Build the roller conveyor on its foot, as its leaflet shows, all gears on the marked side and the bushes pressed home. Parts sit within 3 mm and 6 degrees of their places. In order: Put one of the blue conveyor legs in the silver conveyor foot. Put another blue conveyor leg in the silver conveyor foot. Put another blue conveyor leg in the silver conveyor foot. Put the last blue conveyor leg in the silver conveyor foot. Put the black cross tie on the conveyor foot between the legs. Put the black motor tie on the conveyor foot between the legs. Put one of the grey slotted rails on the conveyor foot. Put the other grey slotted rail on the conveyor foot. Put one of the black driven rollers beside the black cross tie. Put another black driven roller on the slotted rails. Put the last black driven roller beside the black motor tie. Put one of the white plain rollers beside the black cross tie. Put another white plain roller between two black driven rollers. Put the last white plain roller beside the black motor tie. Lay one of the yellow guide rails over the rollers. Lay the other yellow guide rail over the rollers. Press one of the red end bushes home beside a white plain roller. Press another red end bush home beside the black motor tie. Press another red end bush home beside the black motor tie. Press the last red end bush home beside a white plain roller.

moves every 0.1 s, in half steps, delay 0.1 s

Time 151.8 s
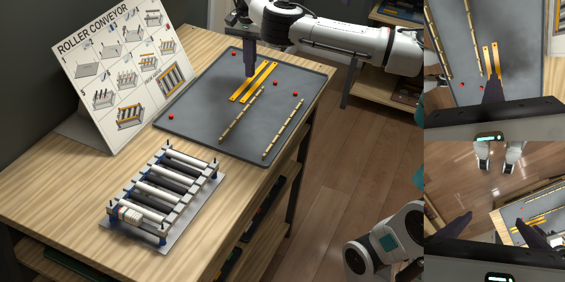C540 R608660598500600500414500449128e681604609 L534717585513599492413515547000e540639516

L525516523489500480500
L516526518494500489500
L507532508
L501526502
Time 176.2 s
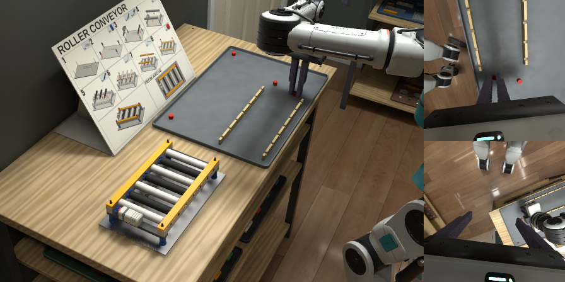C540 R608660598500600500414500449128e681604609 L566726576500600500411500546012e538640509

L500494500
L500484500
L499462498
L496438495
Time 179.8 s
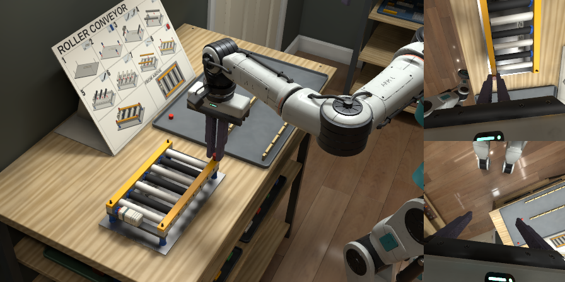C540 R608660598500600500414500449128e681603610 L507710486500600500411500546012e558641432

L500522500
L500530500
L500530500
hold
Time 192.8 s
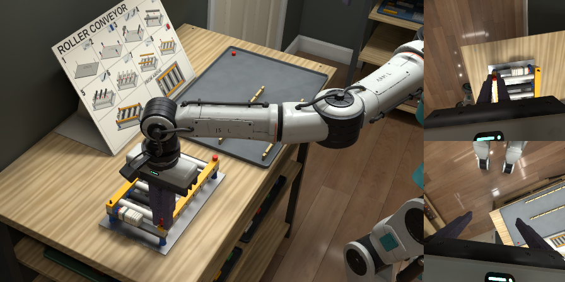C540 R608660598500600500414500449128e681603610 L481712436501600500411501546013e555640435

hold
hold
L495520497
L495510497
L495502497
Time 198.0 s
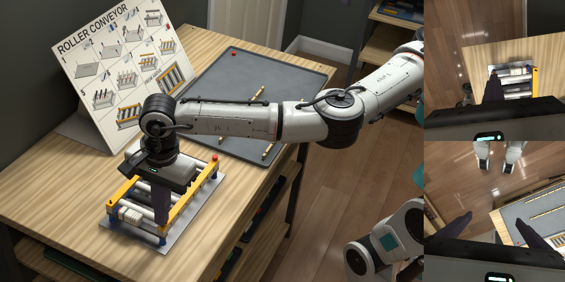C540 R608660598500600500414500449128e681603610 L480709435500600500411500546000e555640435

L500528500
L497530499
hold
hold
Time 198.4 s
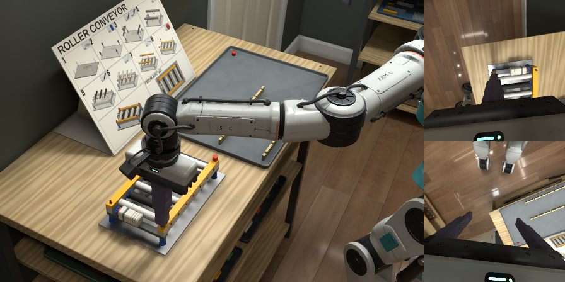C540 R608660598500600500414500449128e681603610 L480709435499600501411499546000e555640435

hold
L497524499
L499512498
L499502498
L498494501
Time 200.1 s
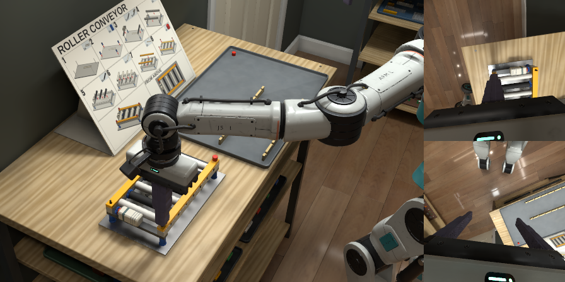C540 R609660598499600500414499449128e681603610 L480709435499600501411499546000e555639435

hold
L497540499
L497524499
L498508501
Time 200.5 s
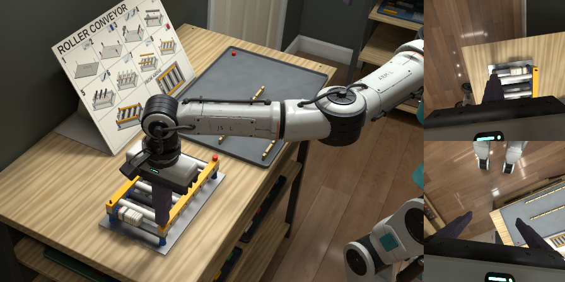C540 R609660598499600500414499449128e681603610 L480709435499600501411499546000e555639435

L498500501
L498492501
hold
L500496500
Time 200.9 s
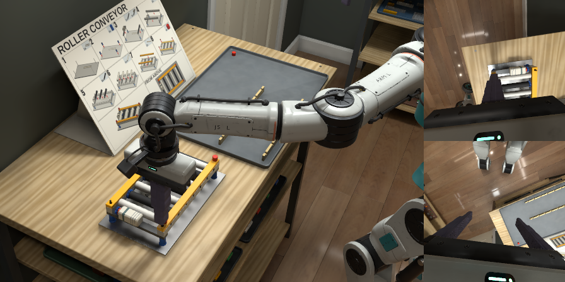C540 R608660598500600500414500449128e681604609 L480708436500600500411500546000e555639435

hold
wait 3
L501490502500500500521
L501478504498498501500
L501480502489492506500
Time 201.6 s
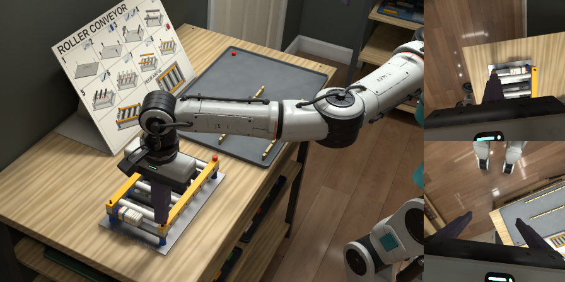C540 R608660598500600500414500449128e681603609 L480707436500600500411500546000e555639435

L500488500482484508500
L500492500476478510500
L501492502474476511500
L501490502473476509500
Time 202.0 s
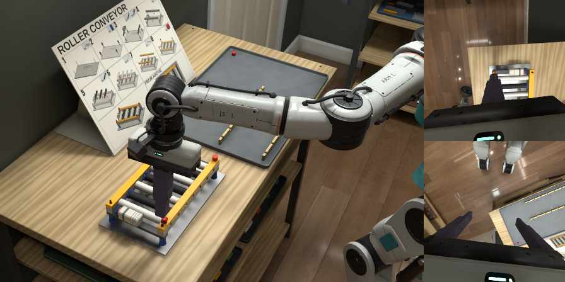C540 R608660598500600500414500449128e681603609 L480703436495599487407500536000e558638432

L503490501473476507500e487498511
L503494503474478505500e482500515
L503494503476480504500
L504494505484486503500
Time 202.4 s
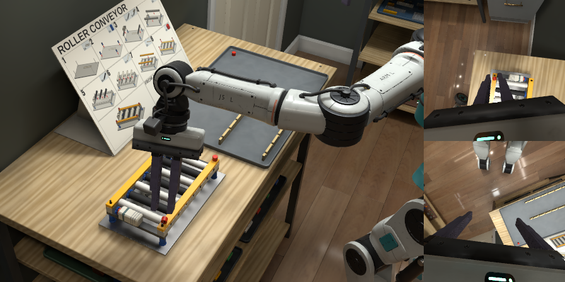C540 R608660598500600500414500449128e681604609 L481701436493594466402500519021e556637434

L503494508492492501500
L501496504496496499500
hold
hold
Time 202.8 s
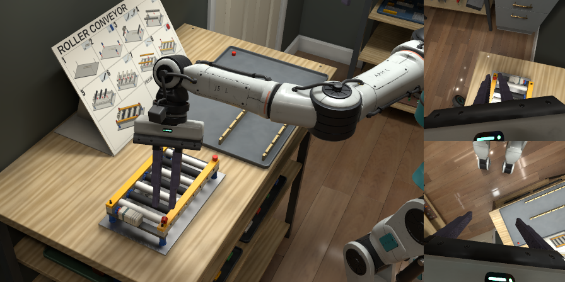C540 R608660598500600500414500449128e681604609 L481700437495591458401500511021e554637436

hold
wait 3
L500510500500502500500
L499520498
L499534498
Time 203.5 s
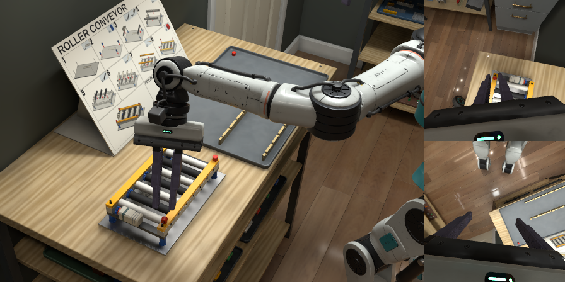C540 R608660598500600500414500449128e681604609 L481702437495591458401500512021e554637436

L499542498
L500536500500502500500
L500524500
L501512502
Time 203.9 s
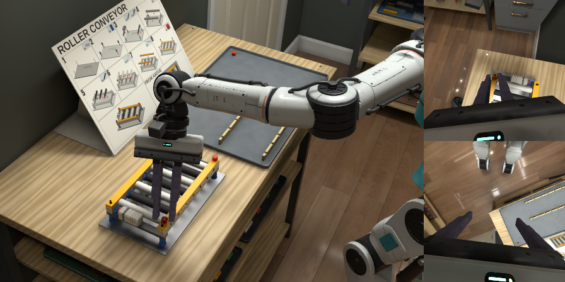C540 R608660598500600500414500449128e681604609 L481709437495590458401500513021e553637437

hold
L500500500
hold
L499500498500500500479
L500500500
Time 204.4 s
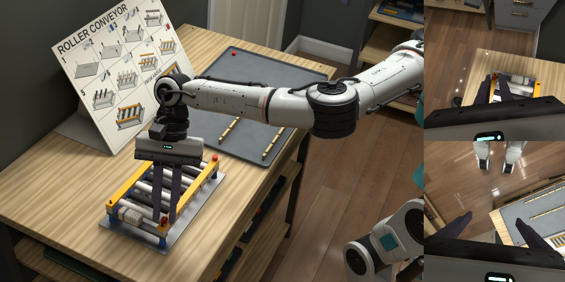C540 R608660598500600500414500449128e681604609 L481710437495590458401500513021e553637437

hold
hold
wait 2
L500498500
L500484500
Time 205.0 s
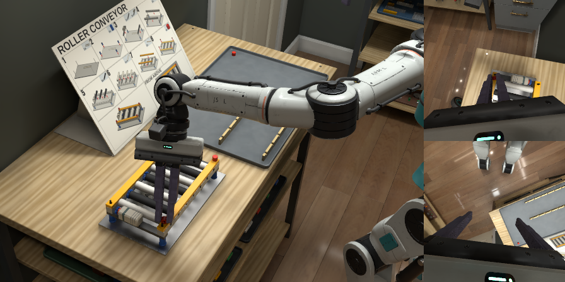C540 R608660598500600500414500449128e681604609 L481710437495590458401500513012e553637437

L501468502
L504450520
L508440544502500499500
L511460576512500498500
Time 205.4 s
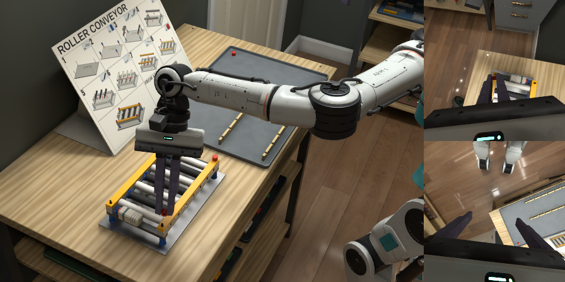C540 R608660598500600500414500449128e681604609 L482704439494591458401500513012e554636436

L515490601522500497500
L517502600528500495500
Re498500501 L516504592534500495500e496510506
L514504586536500494500
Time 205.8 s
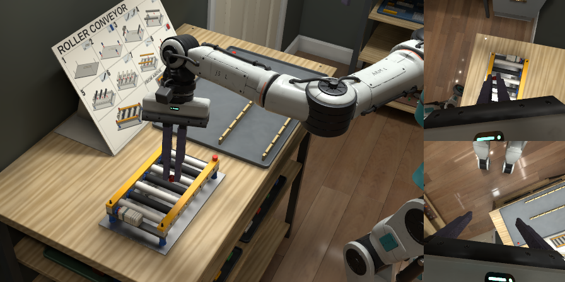C540 R608660598500600500414500449128e681604609 L484699458496596471401500513012e552636439

L514502584536500494500
L514500586534500495500
L514500586535500497500
L514500586534500495500
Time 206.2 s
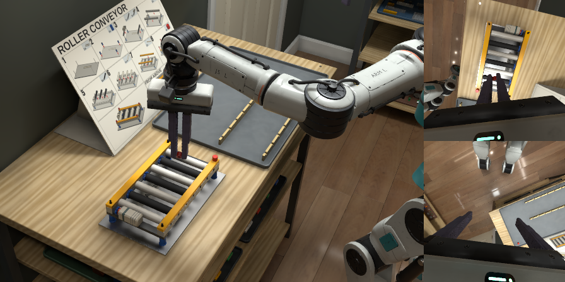C540 R608660598500600500414500449128e681604610 L488699477500600497401500513012e551638439

L514500584534500495500
L514498584534500495500
L514496584535500497500
L514496584535500497500
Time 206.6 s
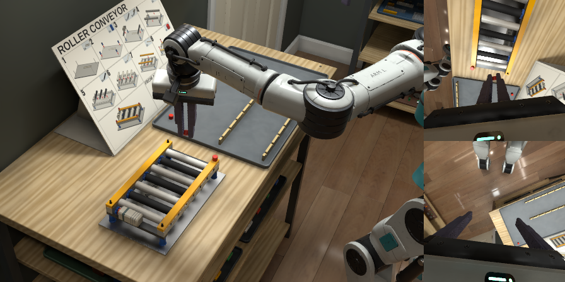C540 R608660598500600500414500449128e681604610 L491699496503597522401500513012e551638440

L514496584536500494500
L514496584536500494500e503510501
L513500582535500497500
L513522576533500497500
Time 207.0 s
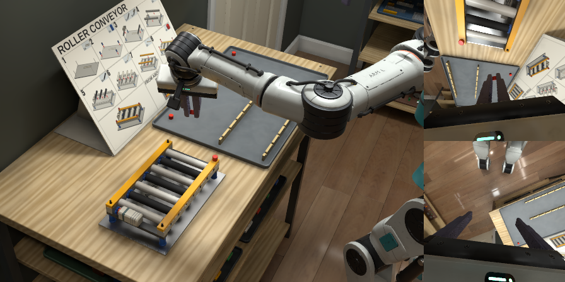C540 R608660598500600500414500449128e681604610 L494698515507588547401500513012e551639440

L511550564528500497500
L506582536516500499500
L501602510506498500500
L499592498
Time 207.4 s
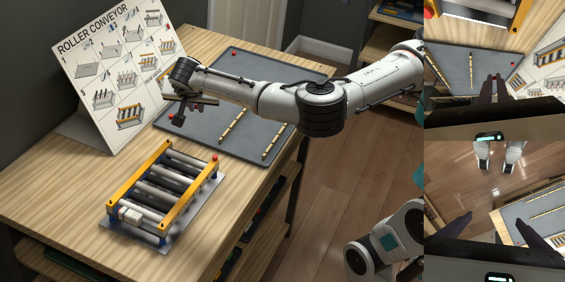C540 R608660598500600500414500449128e681604610 L496708528509577563401500513012e549640442

L499566496
L501540496
L501520497
L499508498
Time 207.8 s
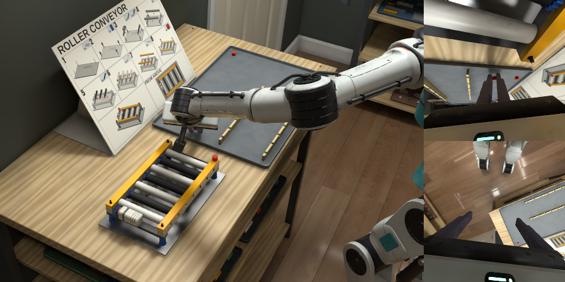C540 R608660598500600500414500449128e681604610 L496723528508576564401500512012e546640446

hold
hold
L500500500500500500510
L500500500500500500508
hold
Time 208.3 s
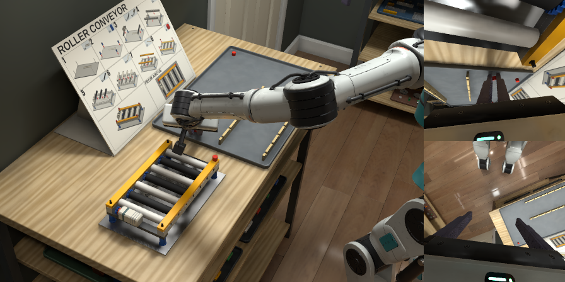C540 R608660598500600500414500449128e681604610 L496724528508576564401500512012e546640447

hold
L500498500
L500484500
L500470500
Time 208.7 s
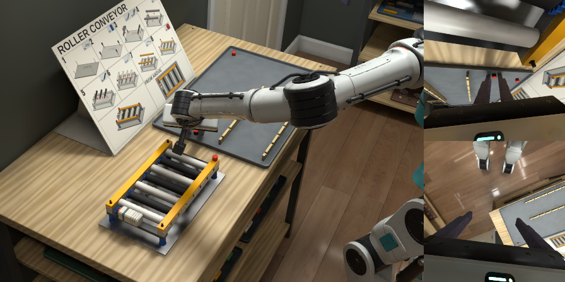C540 R608660598500600500414500449128e681604610 L496724528508576564401500512020e546640447

L500464500
L502466499
L500480500
hold
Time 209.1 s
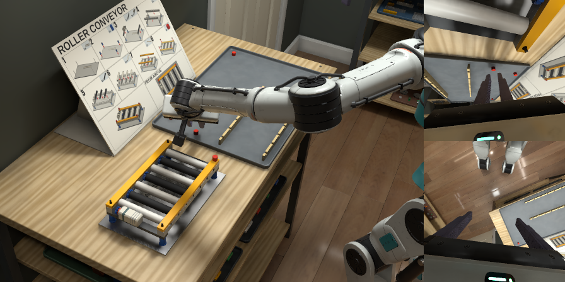C540 R608660598500600500414500449128e681604610 L496717528508577564401500512020e548640444

hold
hold
L501488502498500501505
L501480504496500499500
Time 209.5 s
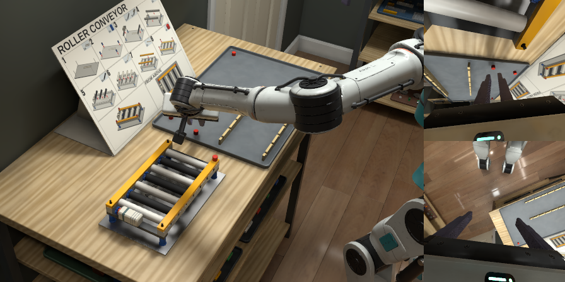C540 R608660598500600500414500449128e681604610 L496716528508576564401500512020e548640444

L501486504485502501500
L501496502475502502500
L501502502470500504500
L501506502468500505500
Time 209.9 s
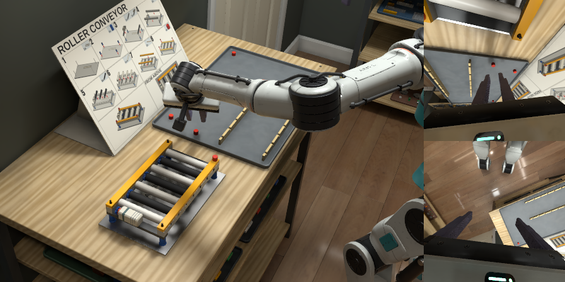C540 R608660598500600500414500449128e681604610 L496714529508583555401500513025e547639445

L501506502466500505500
L500506500466500505500
L500506500470500504500
L500506500472500503500
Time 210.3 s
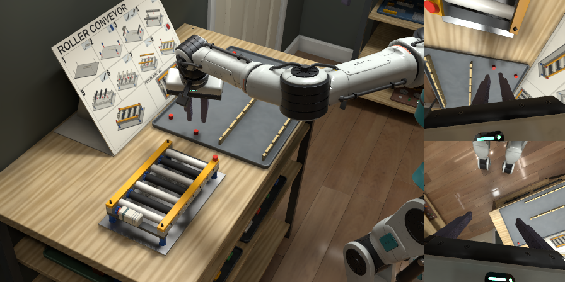C540 R608660598500600500414500449128e681604610 L496715529504594533401500513025e543638452

L499504503480500503500
L500502506488500502500
hold
L501500502
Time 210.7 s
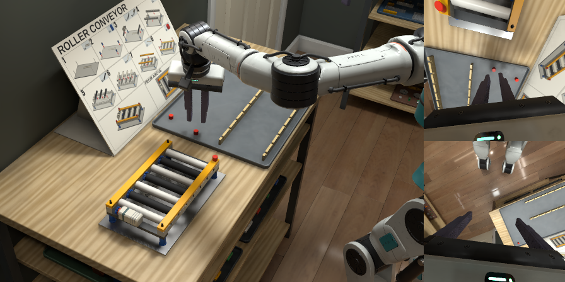C540 R608660598500600500414500449128e681604610 L496716530502598518401500513025e540637459

hold
hold
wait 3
L500508500
L500518500
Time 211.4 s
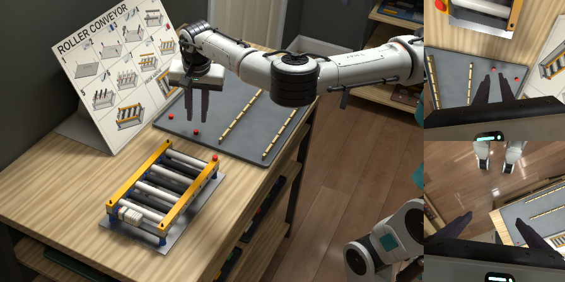C540 R608660598500600500414500449128e681604610 L496716530502598517401500513025e540637459

L499532498
L497542499
L497536499e496500506
L499522498e497498503
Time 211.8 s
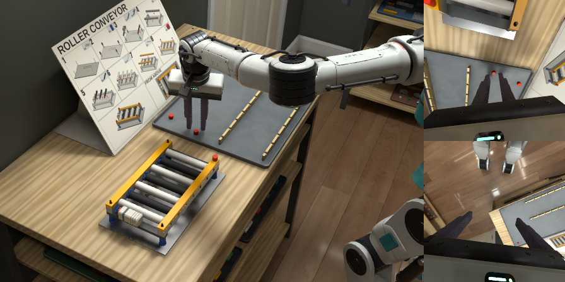C540 R608660598500600500414500449128e681604610 L496723529503598517401500513025e539638461

L500510500e498498501
Le500498500
hold
hold
